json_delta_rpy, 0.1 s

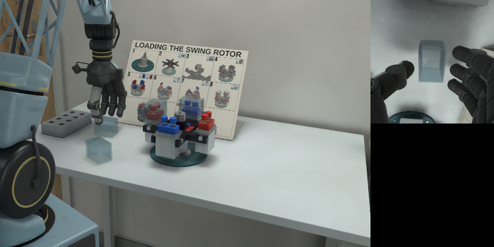R 540 333 72, 3 1 -100, 91 41 3, 57, tips 0 -41 176, 30 39 178, 0 39 178, -30 39 178. Base. Camera -213 -663 514, 70 61 -36, 67 -74 3

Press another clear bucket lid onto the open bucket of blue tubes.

{"arm": {"position": {"x": -0.1, "y": 0.0, "z": -2.5}, "grip": 0.38}}
